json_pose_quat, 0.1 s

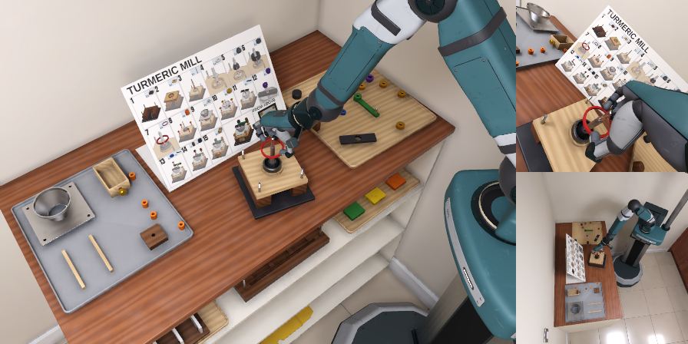R 469 -318 145, 6 4 -100, 71 -71 1, 31, tips 15 15 110, 16 79 111, 6 44 67. Base. Camera 516 454 1029, -1 -62 -78, -100 3 -1
{"arm": {"position": [0.469, -0.318, 0.145], "rotation": [0.008, -0.924, -0.382, -0.034], "gripper": 0.031, "thumb": [0.015, 0.015, 0.110], "index": [0.016, 0.079, 0.111], "middle": [0.006, 0.044, 0.067]}, "base": [0.000, 0.000, 0.000]}

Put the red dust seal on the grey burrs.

{"arm": {"position": [0.468, -0.318, 0.144], "gripper": 0.028, "thumb": [0.015, 0.017, 0.110], "index": [0.016, 0.077, 0.111], "middle": [0.006, 0.044, 0.066]}}
